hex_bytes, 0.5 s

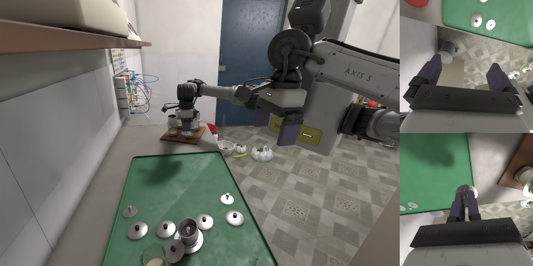R -57 361 810, 0 100 0, -17 0 99, 10. L 178 177 396, 0 100 0, -22 0 98, 94. Base. Camera 1329, 1 43 90, 100 -2 0

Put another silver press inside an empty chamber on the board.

652DB4711800800800FEB800800800800800800000800800800
